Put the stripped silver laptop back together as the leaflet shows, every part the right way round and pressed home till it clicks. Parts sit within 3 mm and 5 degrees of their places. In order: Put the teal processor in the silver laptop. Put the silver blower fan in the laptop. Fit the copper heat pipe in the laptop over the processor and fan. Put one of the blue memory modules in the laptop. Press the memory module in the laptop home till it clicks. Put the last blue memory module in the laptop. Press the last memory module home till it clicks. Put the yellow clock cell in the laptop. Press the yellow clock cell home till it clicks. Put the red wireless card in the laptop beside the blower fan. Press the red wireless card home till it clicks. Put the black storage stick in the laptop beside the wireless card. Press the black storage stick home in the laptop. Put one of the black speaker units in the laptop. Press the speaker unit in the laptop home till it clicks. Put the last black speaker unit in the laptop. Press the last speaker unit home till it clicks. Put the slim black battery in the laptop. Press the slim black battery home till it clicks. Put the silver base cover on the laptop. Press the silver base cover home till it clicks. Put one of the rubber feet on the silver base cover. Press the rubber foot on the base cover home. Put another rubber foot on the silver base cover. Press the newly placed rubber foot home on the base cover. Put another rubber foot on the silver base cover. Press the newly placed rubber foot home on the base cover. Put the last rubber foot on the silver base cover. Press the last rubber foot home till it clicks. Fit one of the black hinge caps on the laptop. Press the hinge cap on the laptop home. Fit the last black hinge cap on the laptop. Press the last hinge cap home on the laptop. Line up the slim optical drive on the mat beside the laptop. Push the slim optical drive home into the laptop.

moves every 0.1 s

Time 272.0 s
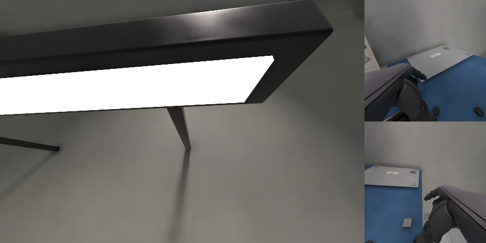C478 R557753230458589517544503590071t515488623i526604624m505544574r489540566l473538559e532673136 L466752262542589484470497405069t515512623i526399626m505457574r489460566l473462560e422671177 E522478

Re499511495 Le499511495
R500501500e500508496 L500501500e499509496
Re500506497 Le499506498
hold
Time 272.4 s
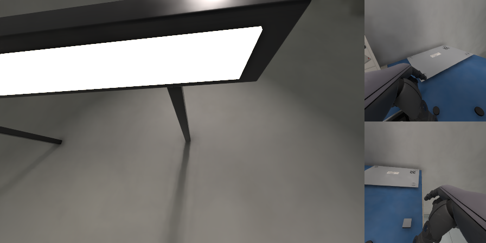C478 R555746230458589517543503590071t515488623i526604624m505544574r489540566l473538559e531670135 L464745262542589485471497404069t515512623i526399626m505457574r489460566l473462560e420668175 E522478

hold
hold
E500503
E499517
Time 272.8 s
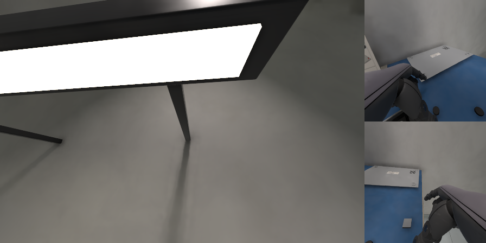C478 R555745230458589517543503590071t515488623i526604624m505544574r489540566l473538559e531669134 L464745262543589484471497404069t515512623i526399626m505457574r489460566l473462560e420667174 E522478

E498542
E497573
E496604
E496631
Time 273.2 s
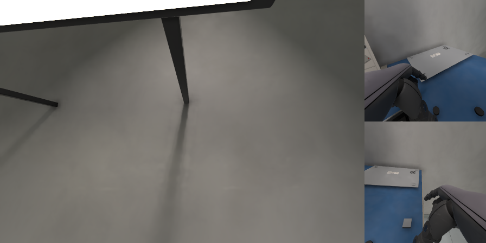C491 R554737232458589517543503590071t515488623i526604624m505544574r489540566l473538559e529661136 L462737263543589485471497404069t515512623i526399626m505457574r489460566l473462560e419659176 E521492

E495651
E494663
E494666
E494660
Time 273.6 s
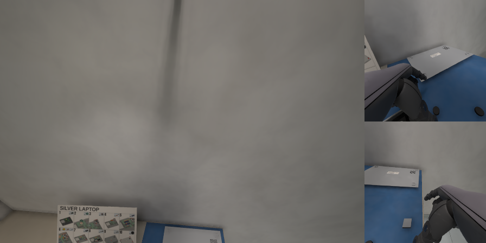C529 R557727229457589516541503591071t515488623i526604624m505544574r489540566l473538559e536651132 L465726258543589486473497404069t515512623i526399626m505457574r489460566l473462560e424649169 E520535

E495647
E496626
E497597
E498563
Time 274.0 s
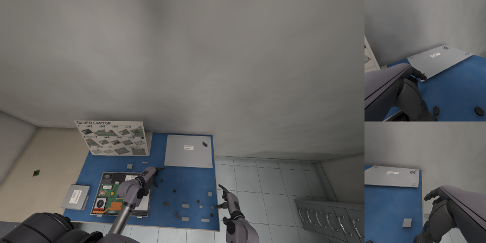C562 R553716233457589516540503592071t515488623i526604624m505544574r489540566l473538559e532640136 L461715261543589486474497403069t515512623i526399626m505457574r489460566l473462560e420638172 E519564

hold
hold
hold
hold
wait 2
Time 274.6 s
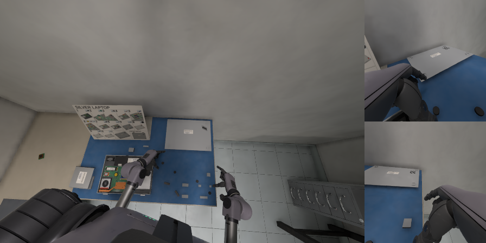C569 R556714236457589515540503592071t515488623i526604624m505544574r489540566l473538559e535638139 L464714264543589486475497403069t515512623i526399626m505457574r489460566l473462560e423637175 E519569

hold
R501500513500498500500 L500500508500498500500
R502501528500497500500 L500501517500497500500
R503501544500495500500 L501501526500496500500
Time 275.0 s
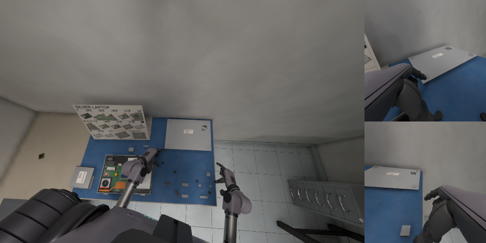C569 R556715243457589514537503593071t515488623i526604624m505544574r489540566l473538559e535641144 L464714268544589487477497403069t515512623i526399626m505457574r489460566l473462560e423638177 E519569

R503501551500494499500 L500501530500495500500
R503500554500494499500 L500501531500494500500
R503500554500494500500 L500501533500493501500
R503501555500494500500 L500502534500493501500
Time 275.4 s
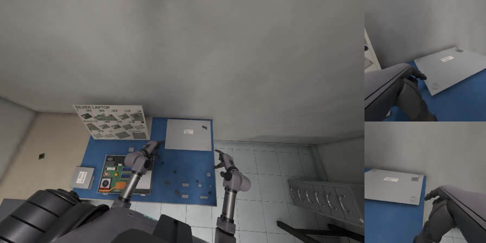C569 R557715262456589511529503596071t515488623i526604624m505544574r489540566l473538559e537650164 L464715280544589490485497401069t515512623i526399626m505457574r489460566l473462560e425643185 E519569

R504501554500494500500 L501502535501493500500
R503501554500493499500 L499502535501494500500
R503500554500494499500 L500501534500494500500
R504500555500494500500 L500501531500494500500
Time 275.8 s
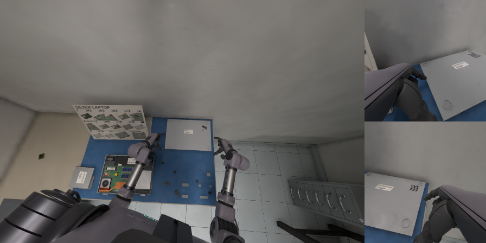C569 R559716288455589506520503598071t515488623i526604624m505544574r489540566l473538559e541653188 L464715296545589495495497400069t515512623i526399626m505457574r489460566l473462560e427648196 E519569

R504500551500494500500 L500501528500494500500
R503501544501495500500 L500501524500495500500
R501501534501496500500 L500501520500496500500
R501500518 L500501511
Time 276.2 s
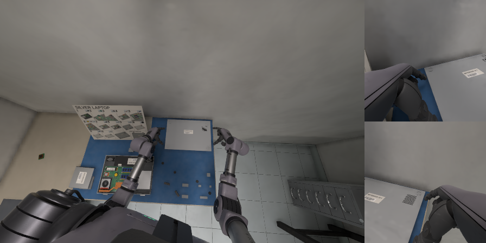C569 R560716304454589503512503599071t515488623i526604624m505544574r489540566l473538559e546651207 L464716305546589498501497400069t515512623i526399626m505457574r489460566l473462560e429651204 E519569

hold
hold
hold
hold
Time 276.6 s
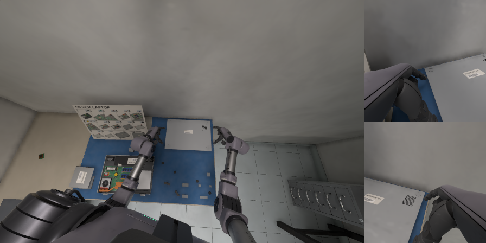C569 R560716305454589504512502599071t515488623i526604624m505544574r489540566l473538559e547650209 L464716306545589498501497400069t515512623i526399626m505457574r489460566l473462560e429651205 E519569

hold
hold
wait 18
R500511500500501499500 L500510499500498500500
R499520500499502499500 L500519499
